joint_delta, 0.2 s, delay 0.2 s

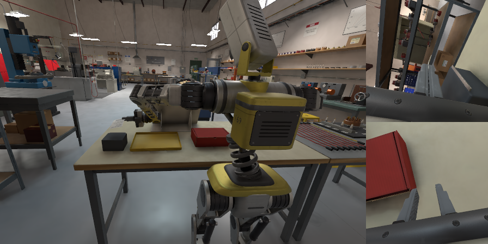R joints 76 56 -89 135 53 -84 81, 384 -178 147, 41 0 -91, 1 -100 0, 33. L joints 83 51 -124 73 24 -102 45, 467 594 165, 1 100 -7, 6 -7 -100, 0. Torso joints 442. Base. Camera -512 311 485, 94 -10 -32, -9 -99 5

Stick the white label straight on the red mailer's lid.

R501489487515455498475500 L519521485591457485503500 B500500500
